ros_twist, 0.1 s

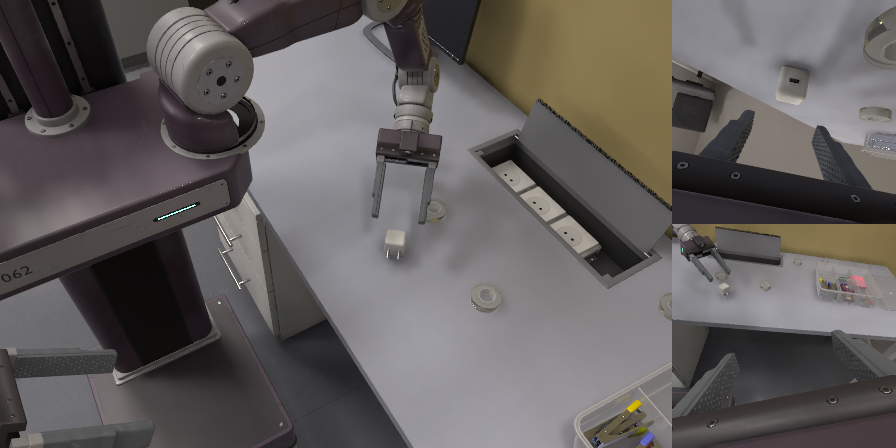R 391 -44 1054, 9 83 -55, 94 11 32, 110. L 177 450 830, 68 -56 -47, 64 77 0, 70. Camera 708 22 1620, -55 31 -77, 49 87 0

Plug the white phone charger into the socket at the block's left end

right_twist: {linear: {x: 0.000, y: 0.000, z: 0.000}, angular: {x: 0.00, y: 0.00, z: 0.00}}
right_gripper: {position: 0.110}
left_twist: {linear: {x: 0.033, y: -0.029, z: -0.106}, angular: {x: -0.07, y: -0.02, z: 0.00}}
left_gripper: {position: 0.070}
